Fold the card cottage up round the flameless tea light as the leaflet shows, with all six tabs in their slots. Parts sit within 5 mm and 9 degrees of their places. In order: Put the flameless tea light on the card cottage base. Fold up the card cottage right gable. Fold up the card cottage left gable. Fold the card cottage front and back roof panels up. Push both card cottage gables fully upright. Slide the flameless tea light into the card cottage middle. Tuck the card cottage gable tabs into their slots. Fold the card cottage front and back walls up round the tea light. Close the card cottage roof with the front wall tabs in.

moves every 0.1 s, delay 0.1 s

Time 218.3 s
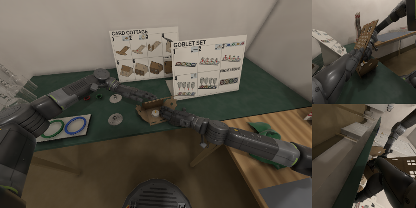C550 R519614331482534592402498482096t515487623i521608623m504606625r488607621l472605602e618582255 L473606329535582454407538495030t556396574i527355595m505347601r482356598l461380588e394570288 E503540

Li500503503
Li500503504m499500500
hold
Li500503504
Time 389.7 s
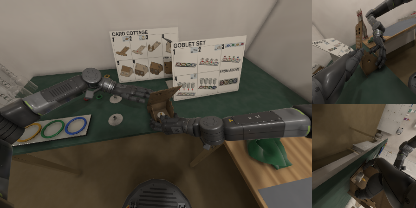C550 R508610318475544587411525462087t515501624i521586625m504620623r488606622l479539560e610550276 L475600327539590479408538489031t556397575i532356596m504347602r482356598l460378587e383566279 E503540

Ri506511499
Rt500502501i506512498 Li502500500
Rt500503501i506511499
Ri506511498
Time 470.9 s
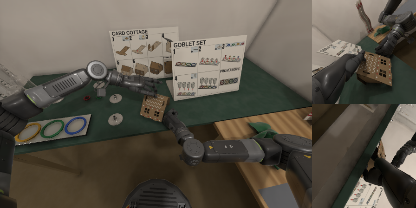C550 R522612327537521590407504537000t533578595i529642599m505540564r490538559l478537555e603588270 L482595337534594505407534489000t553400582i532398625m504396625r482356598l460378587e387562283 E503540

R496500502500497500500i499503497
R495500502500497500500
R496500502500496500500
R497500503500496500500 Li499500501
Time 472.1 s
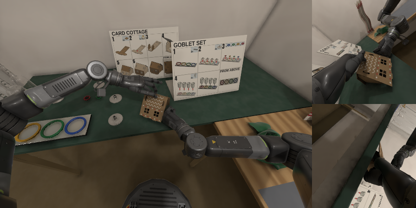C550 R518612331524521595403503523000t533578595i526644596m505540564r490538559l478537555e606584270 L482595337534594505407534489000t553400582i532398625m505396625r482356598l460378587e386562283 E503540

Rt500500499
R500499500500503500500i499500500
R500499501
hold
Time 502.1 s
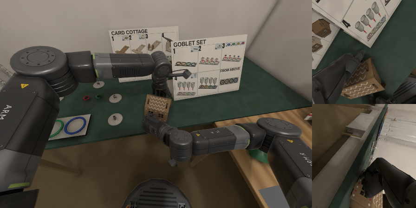C551 R494613317507551586400504506000t521544580i517548625m506543574r490540566l478539559e591583282 L503605334492588454487453413000t553400582i521397625m504396624r487395621l460378586e431537303 E503540

Li500497499m500507501r501507502
Lm499506501r500507502
Lm499505502r499508502
R501499503
R501499504i500501500 Lr499508502
R502499505 Lm500507501
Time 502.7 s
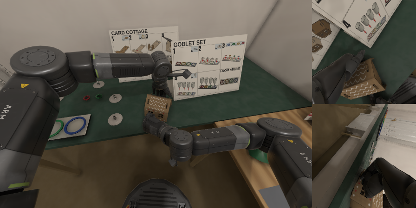C551 R494613317507551586400504506000t521544580i517548625m506543574r490540566l478539559e591583282 L504605334492588454487453413000t553400582i521394624m504397625r487397621l460378586e431537303 E503540

R502499506 Lm500508501
R502499506 Lm501508501
R502499506i499502501 Lr500508501
R503498507i499502501 Lr501508501
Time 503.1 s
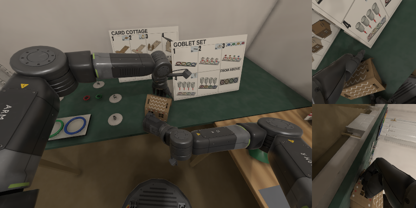C551 R494613318507551586400504506000t521544580i518546624m506543574r490540566l478539559e591583282 L504605334492589454487454412000t553400582i521394624m504397625r487396622l460378586e431537303 E503540

R503498507i499503501
Ri499504501
R502498506 Lm500507501
Ri499502501
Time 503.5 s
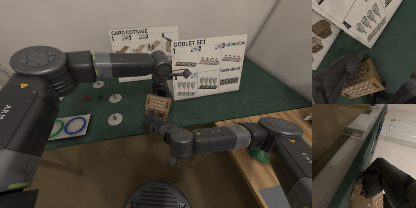C551 R494613318507551586400504506000t521544580i517547624m506543574r490540566l478539559e591582282 L504605334492589455486454412000t553400582i521394624m505396625r488396621l460378586e431537303 E503540

hold
Lr499508502
Ri499501500
hold
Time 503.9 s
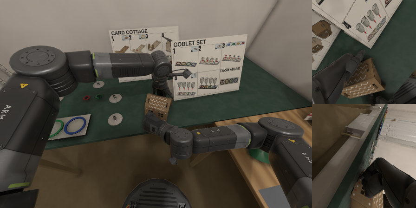C551 R494613318507551586400504506000t521544580i517548625m506543574r490540566l478539559e591582282 L504605334492589455486454412000t553400582i521394624m505395625r488395621l460378586e431537303 E503540

R502498506i499503501
R503498506i499504501
R503497507
R503497508 Lr500507502
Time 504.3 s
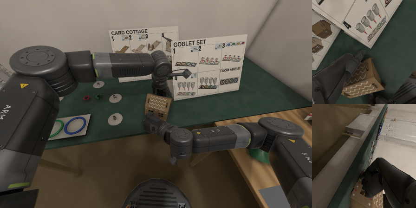C551 R494613319507551586400504506000t521544580i517548625m506543574r490540566l478539559e591582282 L504605334492589455486454412000t553400582i521394624m505395625r488394621l460378586e431537303 E503540

R503498508
R503498508i499503501 Lm500508501
R503498507
R503498508i499504501 Lr499509502
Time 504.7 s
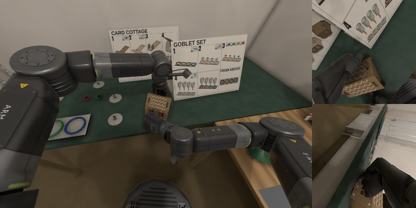C551 R494612319507551586400504505000t521544580i517548625m506543574r490540566l478539559e592582282 L504605334492589455486454412000t553400582i521394624m505393625r489392620l460378586e431537303 E503540

Ri499501500 Lr499507502
R504498508 Lr499508502
Ri499501500 Lm500508501
Ri499501500 Li500502501
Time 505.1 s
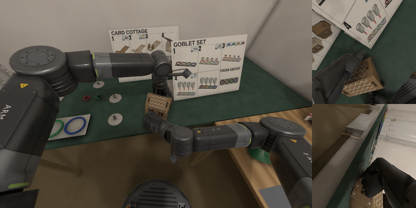C551 R494612320507551586400504505000t521544580i517549625m506543574r490540566l478539559e592582282 L504605334492589455486454412000t553400582i521393624m505392624r489390620l460378586e431537303 E503540

Li500503501
hold
Li499505502m499509502r499507502
R502498506 Li499505502
R501498504 Li499506502
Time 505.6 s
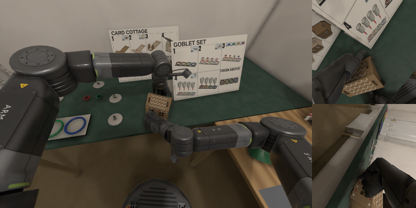C551 R494612320507551586400504505000t521544580i517547624m506543574r490540566l478539559e592582281 L504605335492589455486454412000t553400582i521394624m506391624r489390620l460378586e431537303 E503540

R500499502i499503501
R500499499e497499502 Li499506502
R499499497i499503501e497499502 Lr499507502
R498498496 Li499504501
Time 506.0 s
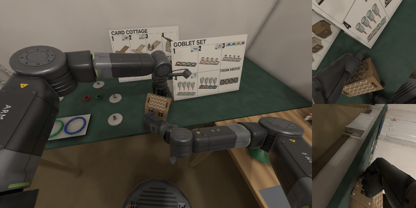C551 R494612318507551586400504506000t521544580i517550625m506543574r490540566l478539559e591582282 L504605334492589455486454412000t553400582i521397625m505393625r488392620l460378586e431537303 E503540

R498499496 Li500501500
R498499495501501500500i500500499 L499500498499500501500i501496499m500506501r499505501
R498499494i500498499 L499499500499501501500i501496499r499505501
R498499494 L499498502499503500500m500505500r500505501
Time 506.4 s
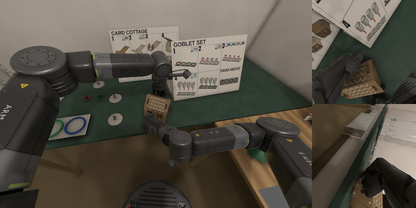C551 R493613317508550586400504507000t521544580i517549625m506543574r490540566l478539559e590583282 L504605334492588454487453413000t553400582i521398626m505397626r488396621l460378586e431537303 E503540

Ri499502500 L499496503500503500500i500496499m500505500r500504501
L499495503500503500500i500498499r500504501
Ri499504501 L500493502
R500499499 L500490501
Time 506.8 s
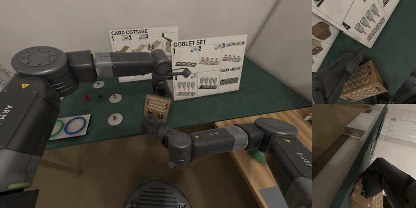C551 R493612316508550586400504507000t521544580i517547624m506543574r490540566l478539559e589584282 L503604335490588454483453414000t553400582i521396625m505402626r488401622l460378586e432537303 E503540

Ri499505501 L500488500
Ri499506501 L500487499
Ri499506501 L500487498
R500499499i499506501 L501486498
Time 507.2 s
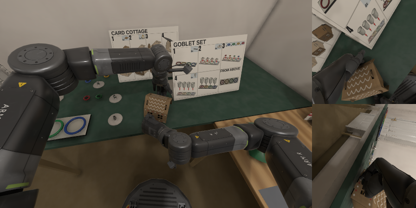C551 R493613316508550586400504507000t521544580i517548625m506543574r490540566l478539559e589584282 L503600335490588454483453414000t553400582i521398625m505402626r488402623l461378587e432536303 E503540

Ri499506501 L500487497
Ri499506501 L500490496
Ri499503501 L499495496
L498497496
